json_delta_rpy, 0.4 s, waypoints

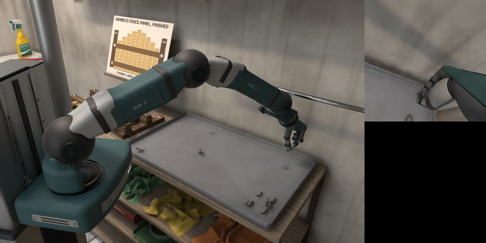R 661 453 75, 1 0 -100, 81 59 0, 3, tips 15 34 124, 16 59 126, 7 45 63. Base. Camera 423 -521 650, -16 87 -46, 98 18 0

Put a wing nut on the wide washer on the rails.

{"arm": {"position": {"x": -143.9, "y": 21.9, "z": 23.5}, "rotation": {"roll": 0.1, "pitch": 0.2, "yaw": 8.8}, "grip": 0.00, "thumb": {"thumb_x": 0.9, "thumb_y": 8.3, "thumb_z": -2.2}, "index": {"index_x": 1.2, "index_y": -8.1, "index_z": -3.1}, "middle": {"middle_x": 0.0, "middle_y": 0.1, "middle_z": -0.3}}}
